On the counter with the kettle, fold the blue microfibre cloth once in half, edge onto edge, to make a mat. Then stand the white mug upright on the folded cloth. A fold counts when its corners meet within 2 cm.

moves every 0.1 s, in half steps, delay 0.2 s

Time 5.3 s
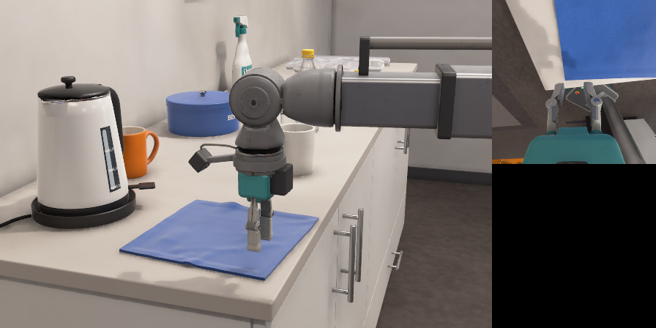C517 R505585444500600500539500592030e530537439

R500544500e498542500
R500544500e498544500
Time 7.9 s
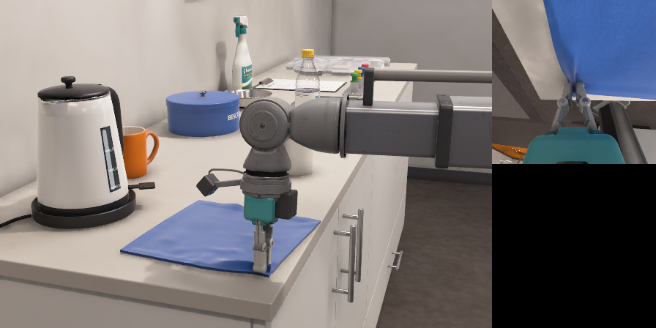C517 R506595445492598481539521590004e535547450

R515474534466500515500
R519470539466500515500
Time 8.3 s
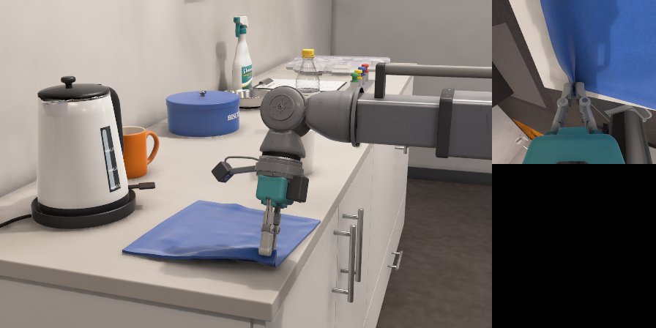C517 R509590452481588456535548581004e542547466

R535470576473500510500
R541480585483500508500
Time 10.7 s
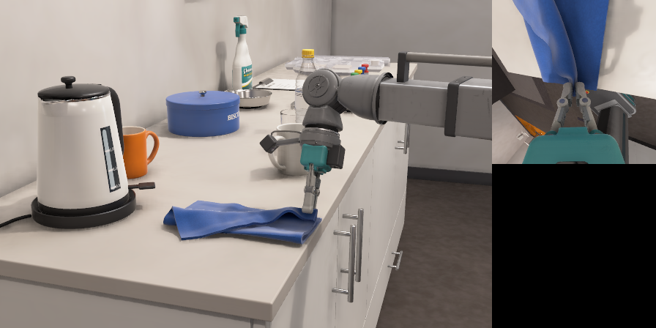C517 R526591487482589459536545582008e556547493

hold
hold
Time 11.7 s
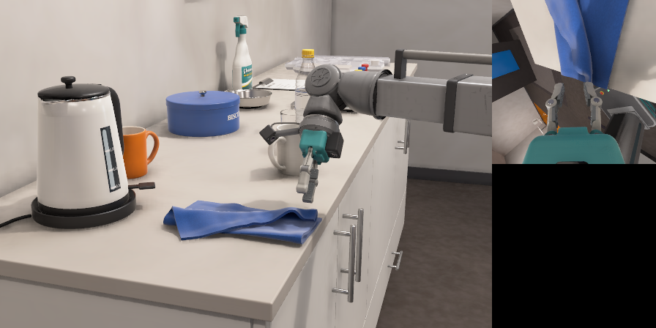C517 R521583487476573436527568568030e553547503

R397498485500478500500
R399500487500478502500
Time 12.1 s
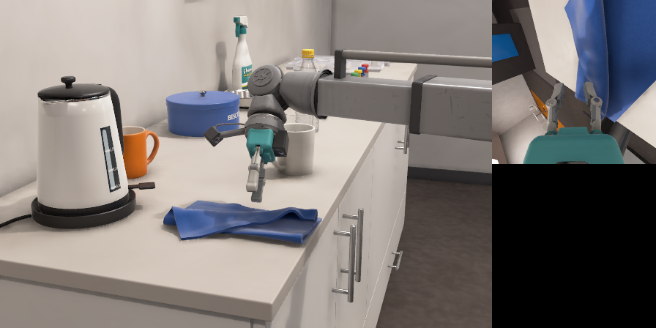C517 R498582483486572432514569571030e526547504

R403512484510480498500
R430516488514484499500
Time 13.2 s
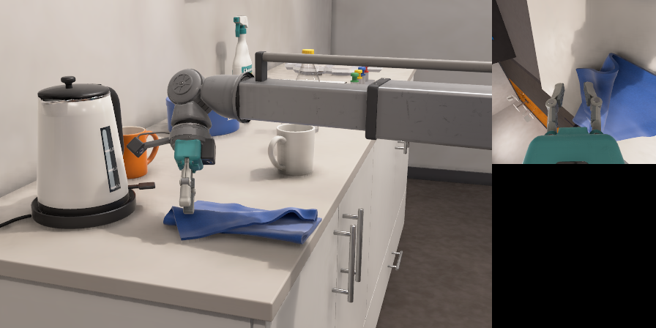C517 R477587480498582443504557582030e500547497

R500526492535502499500
R500522492534502497500
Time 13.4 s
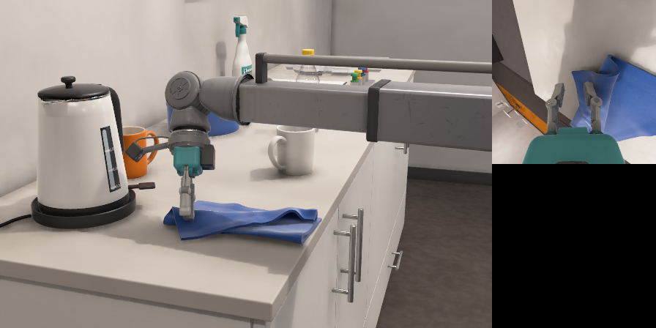C517 R477591478498589454505546589030e500547491

R501518496534500497500
R499516496535500499500
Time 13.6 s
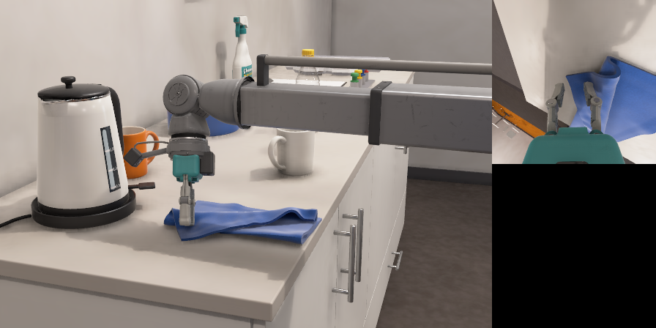C517 R477593478499594466506534594030e500547485

R499514496535500499500
R499510494533500499500
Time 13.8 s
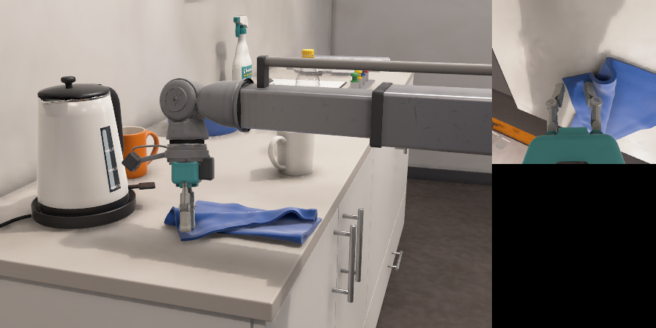C517 R477594478499598479506521598030e500547479

R498508492530500498500
R498504492518500498500
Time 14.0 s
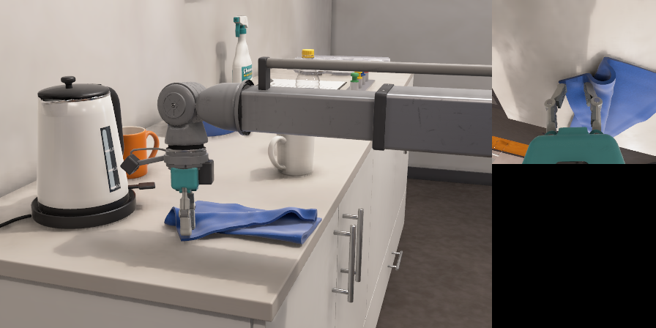C517 R477595478499600492506508600030e500547474

hold
hold
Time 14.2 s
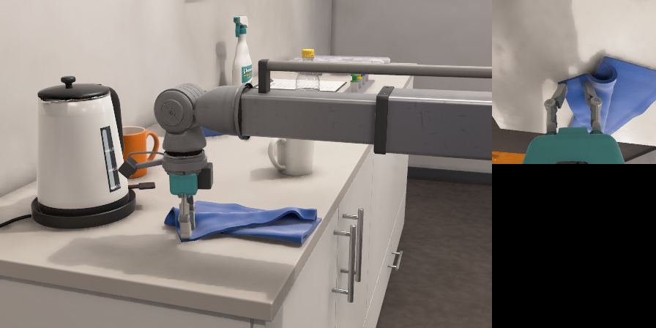C517 R477596477500600501506499600030e500547469

hold
hold
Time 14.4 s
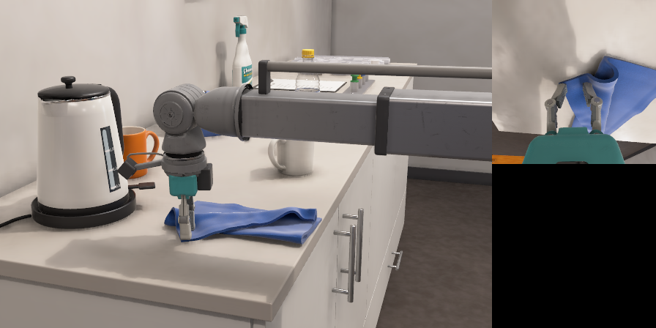C517 R477596477500600501506499600030e500547469

R500502500498500500490
R498502500498500500490
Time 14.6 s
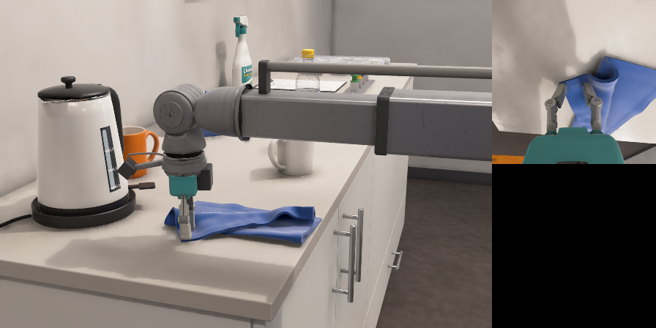C517 R477596477500600501506499600030e500547469

R498502500498500498490
R498502500498500498490
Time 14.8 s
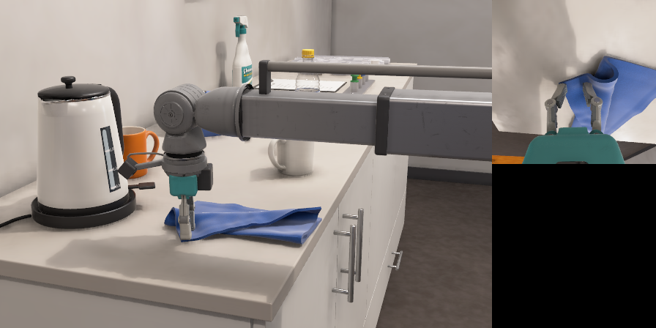C517 R477596477500600501506499600027e500547469

R498504498498500500490
R498504498496500501490
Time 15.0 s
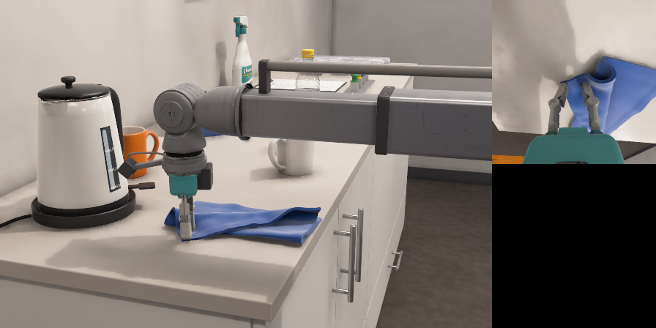C517 R477595477500600501506499600020e500547469

R498504498496500499492
R497504497494500499494
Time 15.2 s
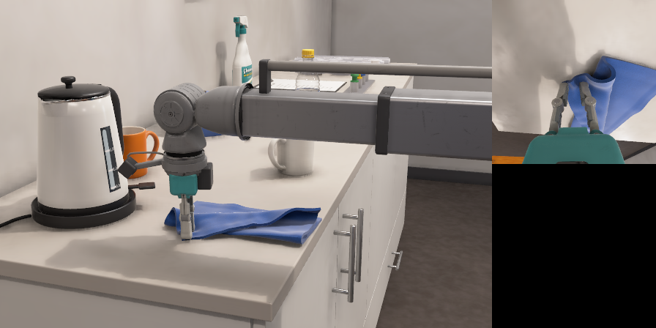C517 R477595477500600502506498600012e500547469

R498502498482500502500
R498500500466500503500
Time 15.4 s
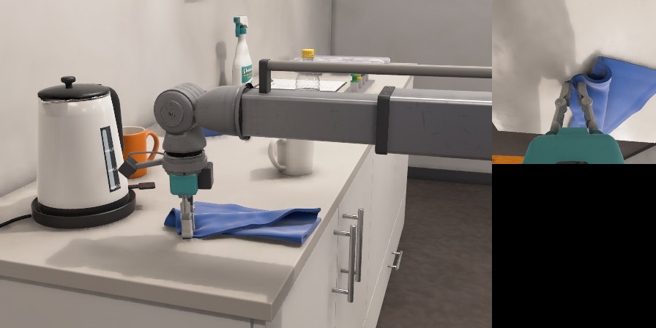C517 R477595477500600501506499600006e500547470

R497496505460502502500
R498490511460500502500
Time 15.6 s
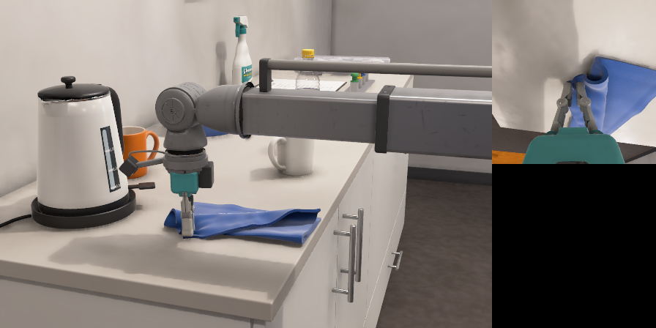C517 R477595478499600490506510599005e500547475

R499484516460500502500
R501478522460500502500
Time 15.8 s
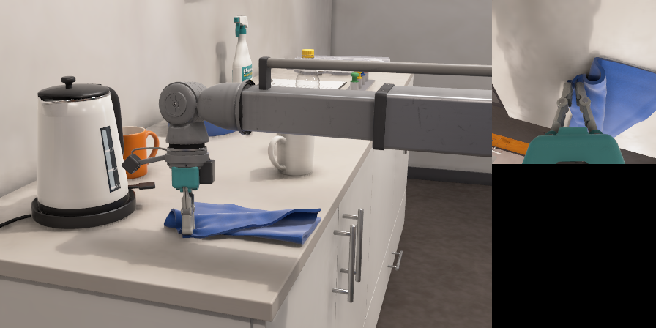C517 R477595479499597477506523597004e501547481

R502472530460500502500
R504470536462500502500
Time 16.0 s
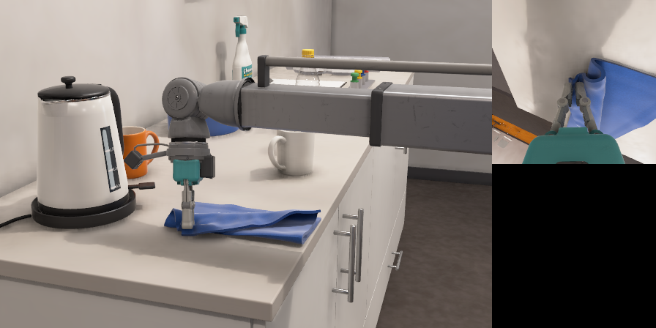C517 R477592481498593463505537593004e501547489

R504466548462500502500
R505466560466500503500
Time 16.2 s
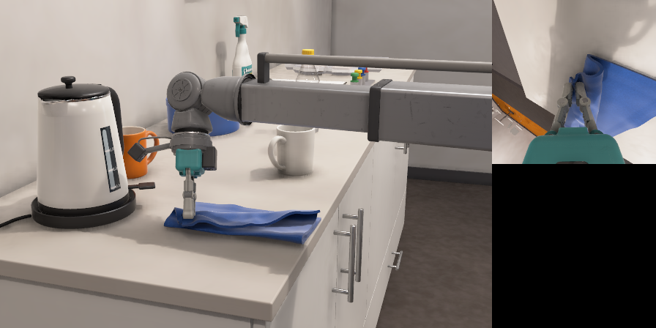C517 R477589485497586450505550586004e501547499

R507480578480500502500
R509498590498500500500
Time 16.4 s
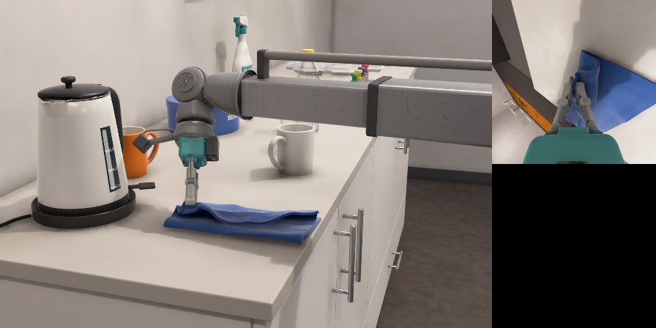C517 R478586491496579439505561579004e501547509

R507518580516500499500
R506530558528500498500
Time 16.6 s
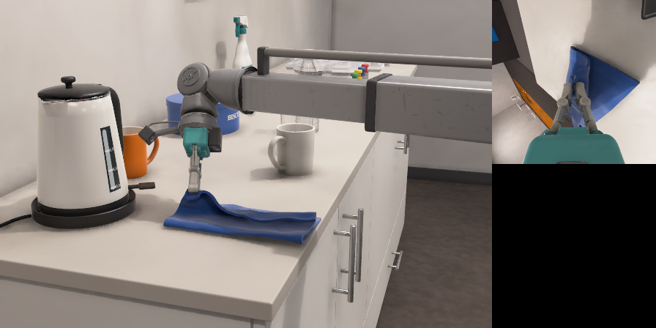C517 R479585501496578438504562578004e502547519

R503526534528500498500
R502518518522500497500
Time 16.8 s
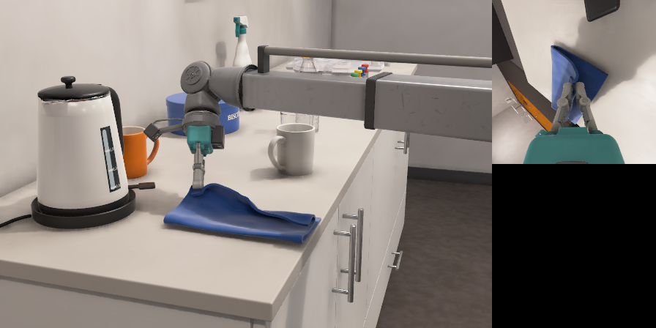C517 R479588508497584446505554584004e502547522

R500510508514500499500
hold
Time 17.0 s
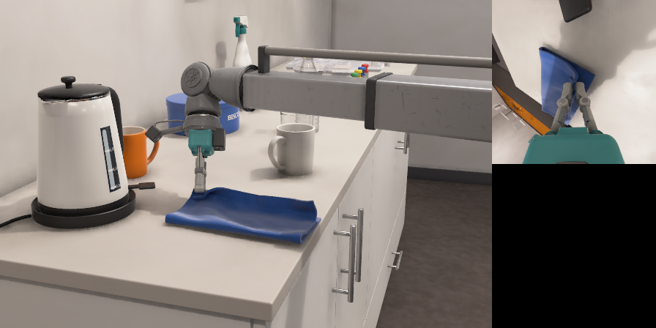C517 R480590511497588453505547588004e502547521

hold
hold
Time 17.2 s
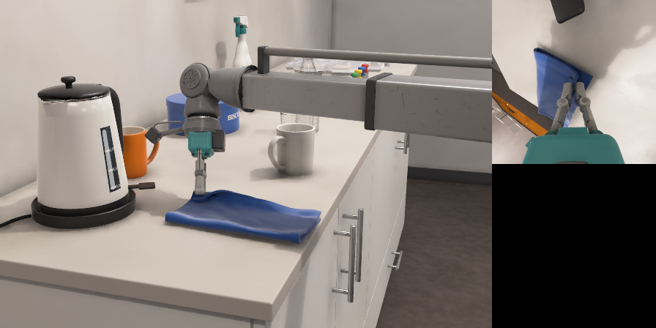C517 R480591511497589455505545589004e502547520

hold
R500498500500500500526
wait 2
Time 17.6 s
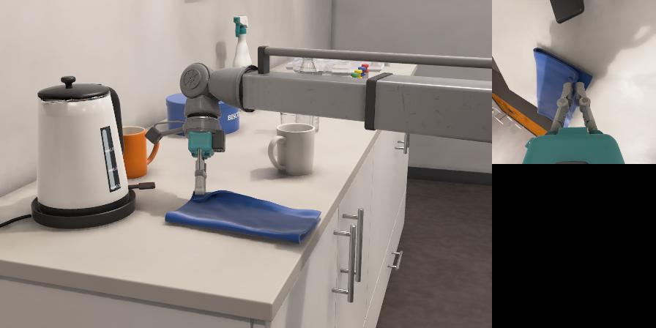C517 R480591511497589455505545589004e502547520

hold
hold
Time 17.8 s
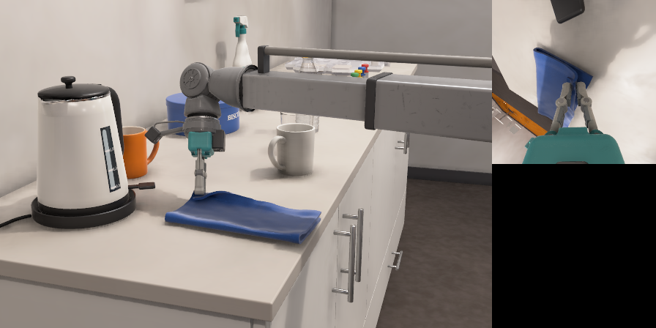C517 R480591511497589455505545589013e502547520

hold
hold
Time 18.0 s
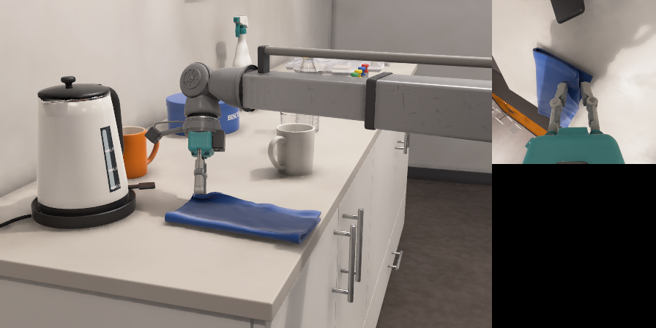C517 R480591511497589455505545589029e502547520

hold
R500500502502502508500
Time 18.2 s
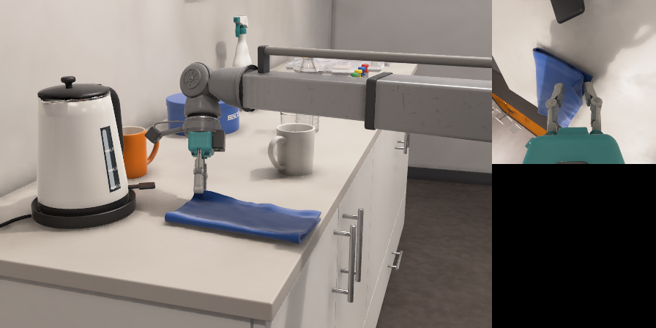C517 R480591511497589455505545589030e502547520

R502500508504504520500
R503500512508506527500
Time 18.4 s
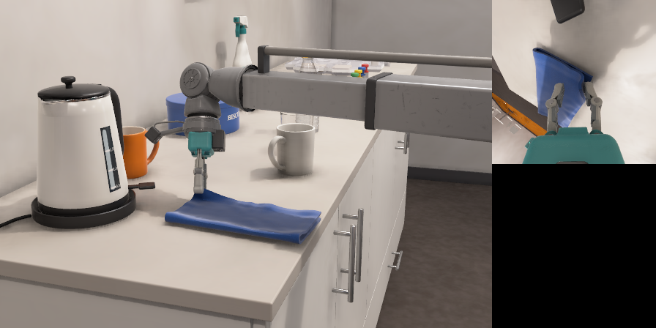C517 R480591511496589455505545589030e503547520

R501502512513508530500
R500502510518508527500
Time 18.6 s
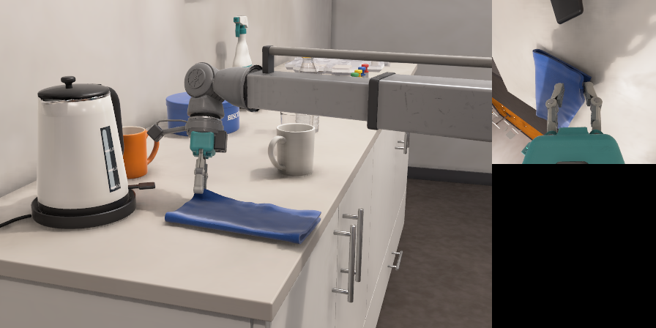C517 R480591512488590457503543590030e508547520

R502502510523508524500
R500502510527508519500
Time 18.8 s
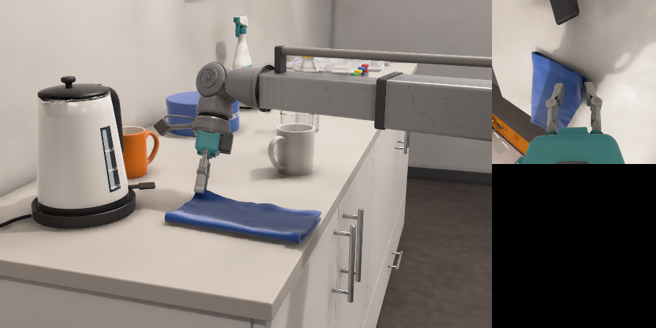C517 R480591513477590463501539592030e513547518

R500504510530506514500
R498506511532506507500
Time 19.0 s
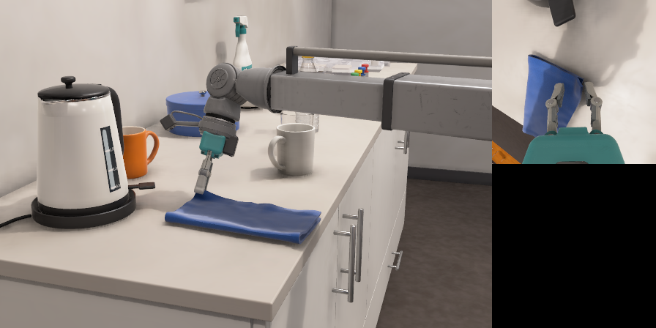C517 R480591514468591472501530595030e517547514

R496506511533506501500
R496510509527506490500
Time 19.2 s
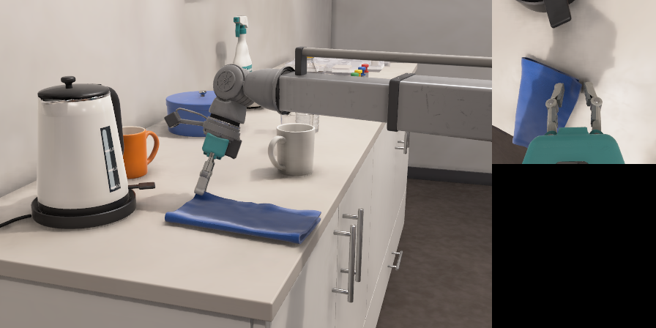C517 R480592516464592483502519598030e519547510

R497512505518504480500
R498510500510502481500
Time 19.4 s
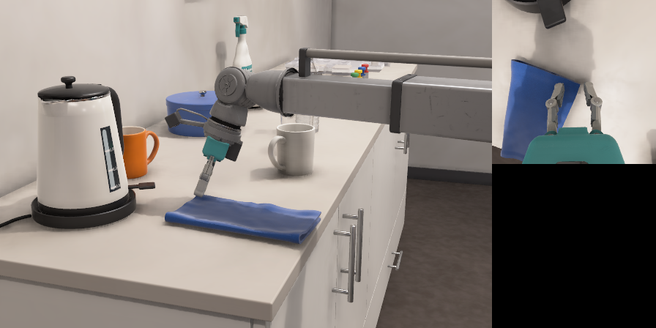C517 R479593517464593495504507600030e517547506

R500504498504500489500
hold
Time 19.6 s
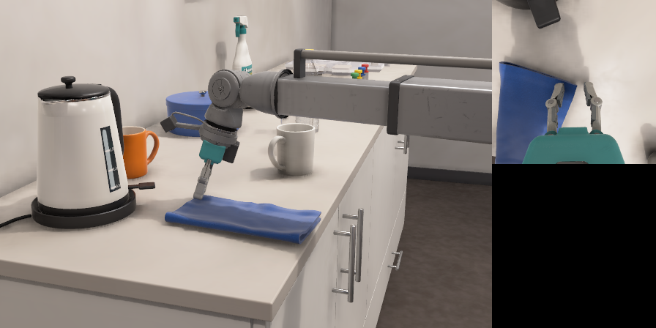C517 R479594517472596501506501600030e514547504

hold
hold
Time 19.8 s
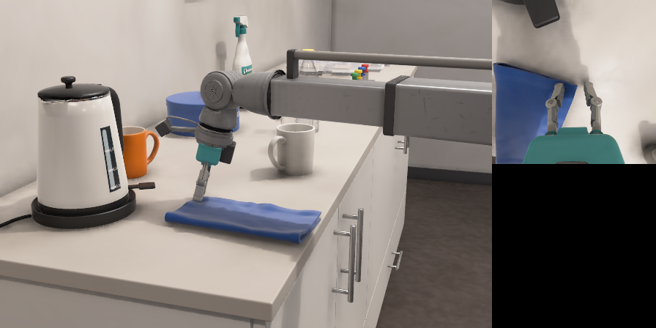C517 R479594517474597502506500600030e513547504

R500492500e500492500
R500478500e500478500
R500462500e502464500
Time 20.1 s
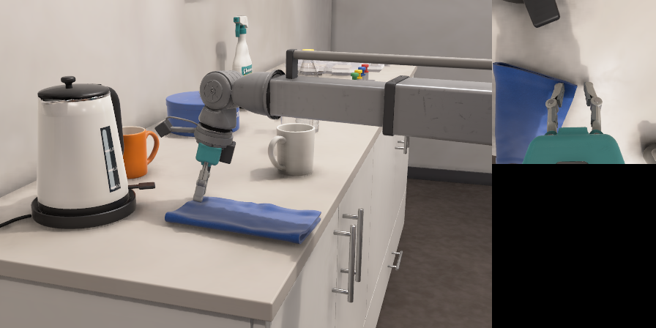C517 R479594517475597502506500600030e513546504

R500450500e504456501
R500442500e506456501
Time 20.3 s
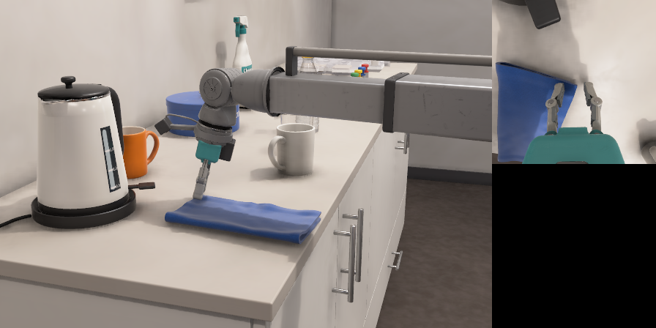C517 R479591517475597502506500600030e513543504

R500442500e506456501
R500444500e504458499
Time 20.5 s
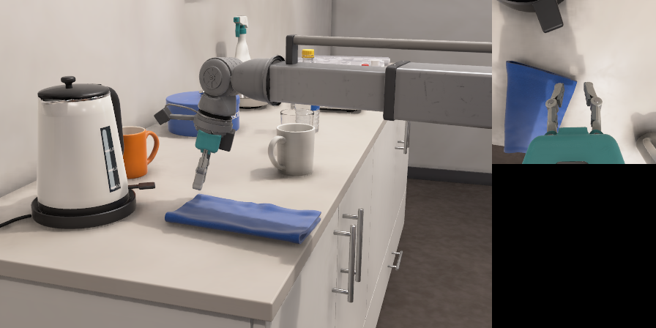C517 R479586517474597502506500600030e513537504

R500446500e502458500
R500444500e502456500
